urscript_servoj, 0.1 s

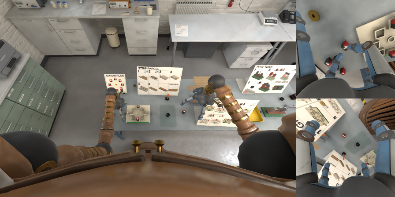R joints -83 -41 72 123 40 -104 -63, 461 -365 296, 0 0 -100, 0 100 0, 195, tips 0 -110 179, 109 0 179, 0 109 179, -109 0 179. L joints -15 -1 19 87 0 -87 109, 528 268 64, 0 0 -100, 39 -92 0, 31, tips 0 25 178, 143 0 160, 0 -25 179, -144 0 159. Torso joints 741. Base. Head 0 63. Camera 98 -2 1105, 45 0 -89, 0 -100 0
servoj([-1.4440, -0.7186, 1.2554, 2.1426, 0.7005, -1.8079, -1.0920]) # right
rq_move(0) # right
set_thumb([0.000, -0.110, 0.179]) # right
set_index([0.109, 0.000, 0.179]) # right
set_middle([0.000, 0.109, 0.179]) # right
set_ring([-0.109, 0.000, 0.179]) # right
servoj([-0.2695, -0.0097, 0.3300, 1.5245, 0.0041, -1.5162, 1.9074]) # left
rq_move(215) # left
set_thumb([0.000, 0.025, 0.178]) # left
set_index([0.143, 0.000, 0.160]) # left
set_middle([0.000, -0.025, 0.179]) # left
set_ring([-0.144, 0.000, 0.159]) # left
set_torso([0.741])
set_base([0.000, 0.000, 0.0000])
set_head([-0.0011, 1.1003])

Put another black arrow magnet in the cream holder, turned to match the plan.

servoj([-0.2692, -0.0091, 0.3300, 1.5204, 0.0039, -1.5123, 1.9066]) # left
rq_move(214) # left
set_index([0.146, 0.000, 0.158]) # left
set_middle([0.000, -0.026, 0.179]) # left
set_ring([-0.147, 0.000, 0.157]) # left
set_base([0.000, 0.000, -0.0006])
